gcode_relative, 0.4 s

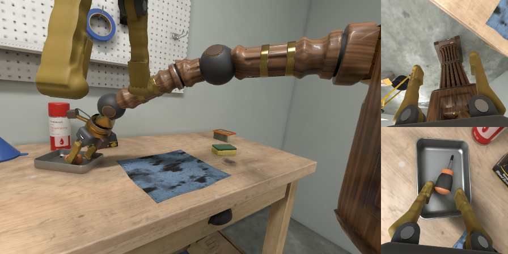R 737 -336 29, 56 -9 -83, -17 -98 -1, 46. L 430 -16 264, 0 0 -100, 0 -100 0, 100. Camera 330 146 265, 15 -97 -20, -98 -17 9

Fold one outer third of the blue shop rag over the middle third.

T1 G91 G1 X-27.7 Y8.1 Z35.6 A-1.5 B3.1 C3.1 S31.3
